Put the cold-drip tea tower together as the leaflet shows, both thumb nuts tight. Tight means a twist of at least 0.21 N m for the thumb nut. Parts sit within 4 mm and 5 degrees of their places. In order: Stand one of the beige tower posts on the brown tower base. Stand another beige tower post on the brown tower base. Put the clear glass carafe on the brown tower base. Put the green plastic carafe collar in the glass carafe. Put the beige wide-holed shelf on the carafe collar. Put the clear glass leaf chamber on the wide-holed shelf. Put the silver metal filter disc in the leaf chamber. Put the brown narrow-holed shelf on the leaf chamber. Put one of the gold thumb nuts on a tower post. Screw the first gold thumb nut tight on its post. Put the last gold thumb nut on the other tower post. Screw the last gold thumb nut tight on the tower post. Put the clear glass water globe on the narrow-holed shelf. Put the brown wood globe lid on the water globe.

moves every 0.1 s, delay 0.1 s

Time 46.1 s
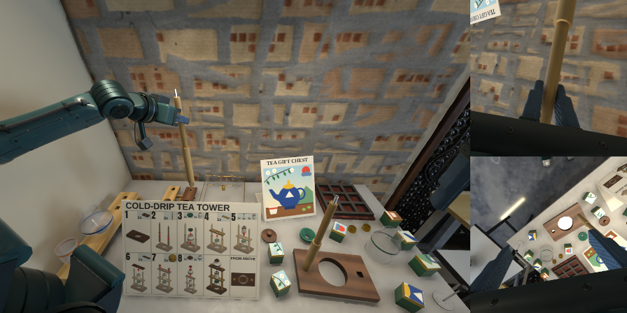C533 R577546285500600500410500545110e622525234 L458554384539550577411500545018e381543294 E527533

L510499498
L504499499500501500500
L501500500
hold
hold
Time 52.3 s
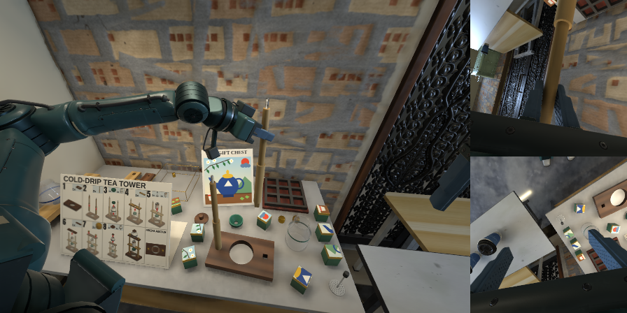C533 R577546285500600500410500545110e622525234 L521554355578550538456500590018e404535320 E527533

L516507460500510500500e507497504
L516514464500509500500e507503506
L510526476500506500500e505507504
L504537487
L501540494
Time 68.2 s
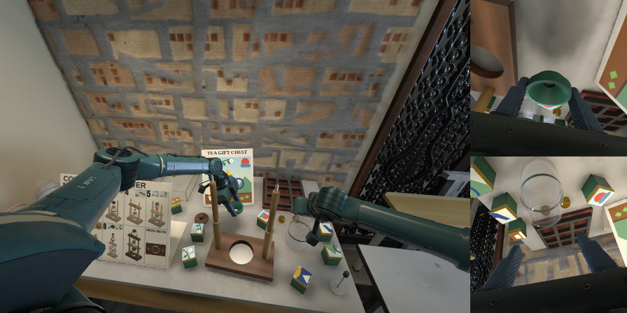C533 R558624353510582557402500518079e598559267 L499645374541591490522500598058e431562331 E527533

R500517501
R499518501
R500519502
R500520502
R500519502
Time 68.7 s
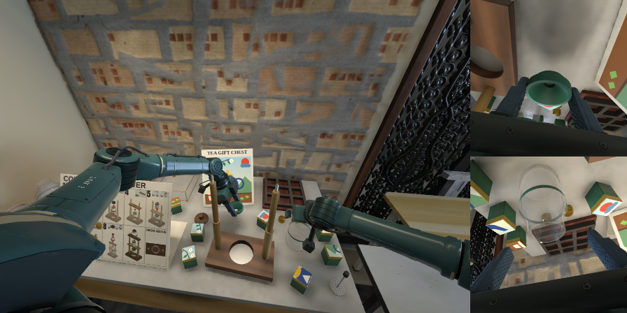C533 R557633354510582556402500518107e596564267 L499645374541591490522500598058e431562331 E527533

R500519502
R500519501
R500518501
R500518501
R500517501
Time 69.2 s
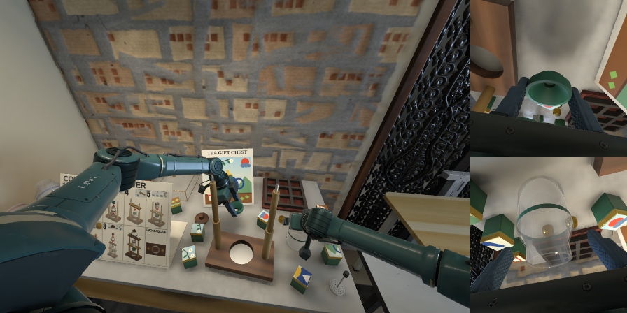C533 R557644355510582556402500518107e592570268 L499645374541591490522500598058e431562331 E527533

R500516501
R500513501
R501511500
R500508501
R500505501
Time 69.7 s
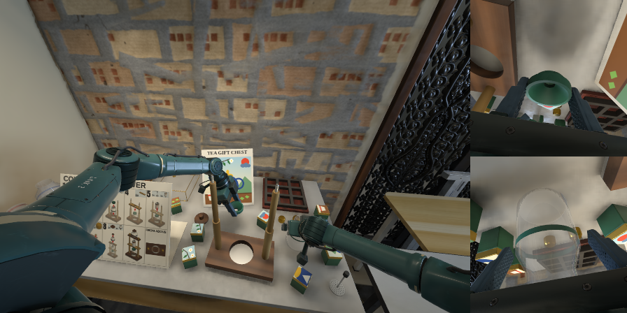C533 R558653355510582556402500518107e588574268 L499645374541591490522500598058e431562331 E527533

R500503500
hold
hold
hold
R500500500500500500462
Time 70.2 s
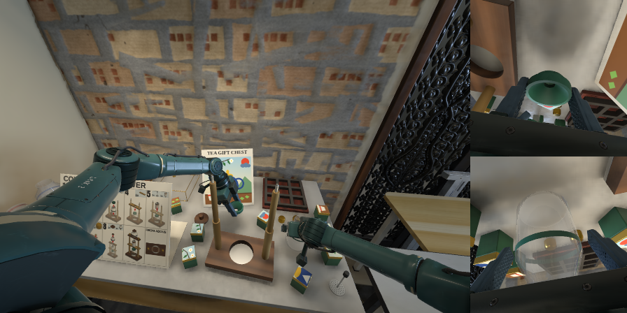C533 R558654355510582557402500518107e587575268 L499645374541591490522500598058e431562331 E527533

hold
hold
hold
hold
hold
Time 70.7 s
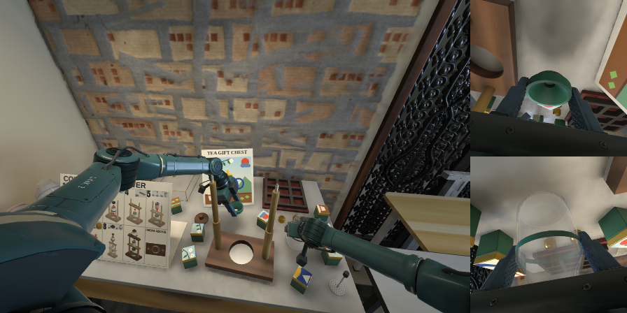C533 R558654355510582557402500518083e587575268 L499645374541591490522500598058e431562331 E527533

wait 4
R500499500
R500498500
R500495500
R499492500
R499492500
R500492500
R500492501
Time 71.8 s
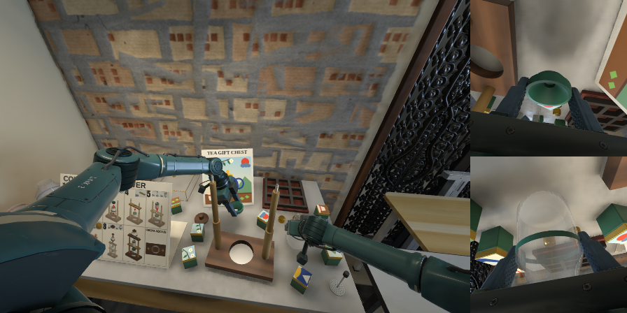C533 R558652355510582556402500518083e588574268 L499645374541591490522500598058e431562331 E527533

R500493501
hold
hold
hold
R500497499 L500498500
R500494499 L500495500
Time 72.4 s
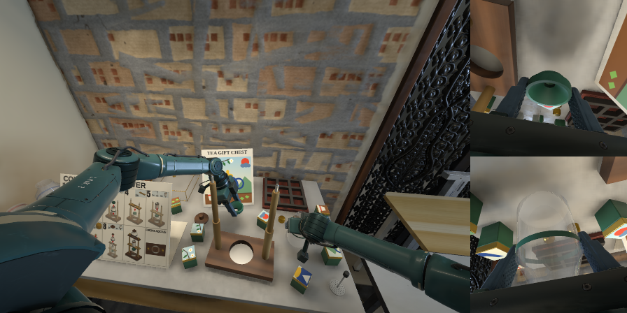C533 R557649356510582556402500518083e589572268 L499645374541591490522500598058e431562331 E527533

R501490500 L500491500500499500500
R500486499 L499487500500498500500
R500481499 L499482500500498500500
R500478499 L500479500500498500500
R501474497 L501475500500497500500
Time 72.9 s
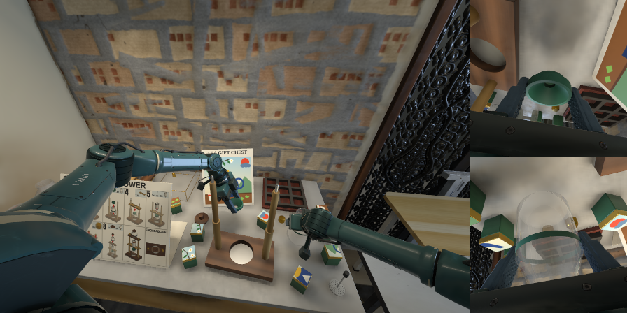C533 R558643355510582556402500518083e592569268 L499640374542591491520500598058e428559331 E527533

R499472492 L500471501500497500500
R496476484 L500469501500497500500e492483500
R494484476 L499468500500497500500e492482500
R493492470 L500467500500497500500e492483499
R492498468500501500500 L500467500500496500500
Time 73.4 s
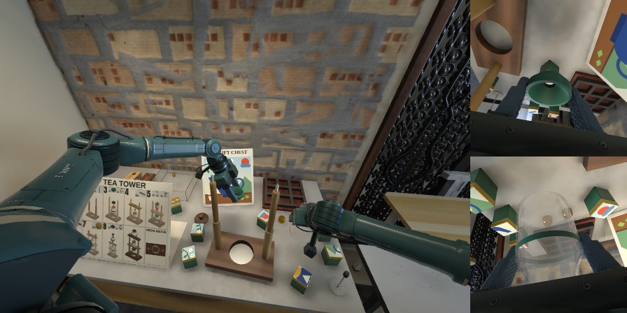C533 R556631348510582557402500518083e599562265 L499624375542591494514500599058e423550330 E527533

R492500468 L501468500499496500500
R491501468 L500468501500497500500
R492501468 L500468500500497500500
R492502468499501500500 L500468499500497500500
R492501469 L501467500500497500500e497484498
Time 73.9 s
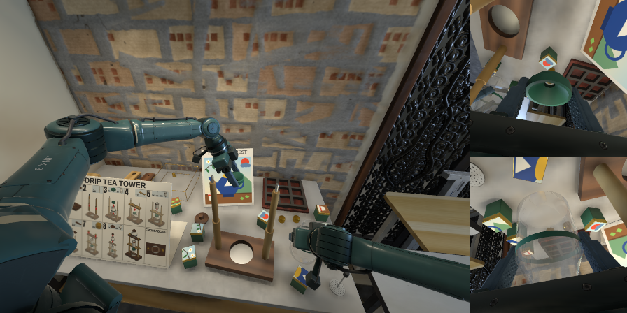C533 R552630332511582557402500519083e606563259 L499607375542591497508500600058e419543329 E527533

R491501470 L501467500500497500500
R486501472 L501468500500496500500
R480500477 L501468501500496500500
R474501485 L500469502500497500500
R471502492 L499470502500497500500
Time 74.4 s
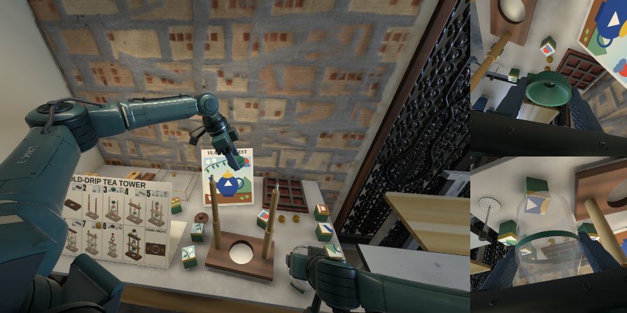C533 R546631316511582556402500519083e606566257 L500589375542591500501500600058e417536328 E527533

R469502498 L499472502500497500500
R468502501 L500475501499498500500
R467501501 L501480500500498500500e501491499
R467501501 L500486500500498500500e501490499
R466501502 L500491500e499494498
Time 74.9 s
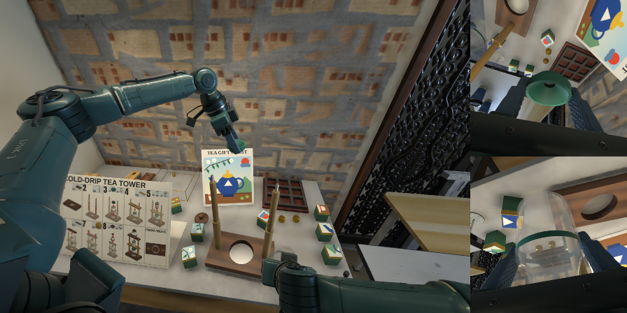C533 R528632313512582556402501520083e594571266 L500573376542591502495500600058e418531328 E527533

R466502502 L500494500e501497500
R466502502
R467501502
R468501504e468496514
R471502508e470495512
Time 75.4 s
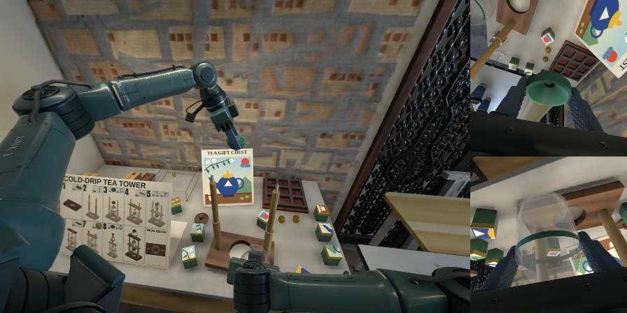C533 R510634314512582556402501520083e577576272 L500570376542591502495500600058e418529327 E527533

R480502517e477498507
R489502525
R499502530
R505502532
R505502530501500500500
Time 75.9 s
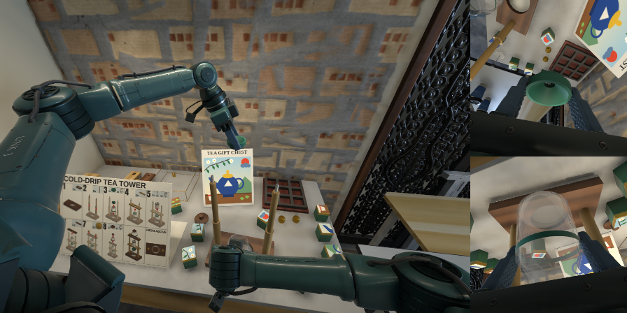C533 R500635325512582556402501520083e565573277 L500570376542591502495500600058e418529327 E527533

R504502527
R504503522
R504505517
R503508511
R503510505
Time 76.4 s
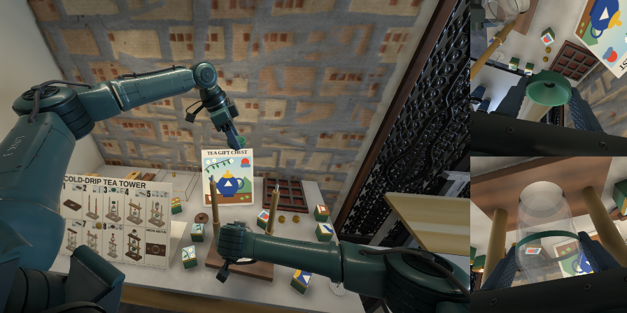C533 R503637338512582556402500520083e562572278 L500571376542591502495500600058e418529327 E527533

R502511502
R501511500
R500508499
R500505500
hold
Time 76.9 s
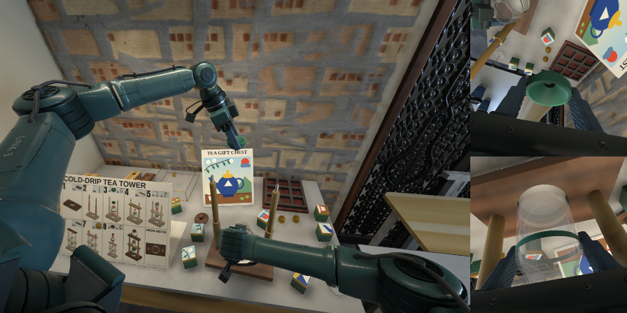C533 R504643340512582556402500520083e561575277 L499571376542591502495500600058e418529327 E527533

hold
hold
R499500499
R499501499499500500500
hold
R500501500
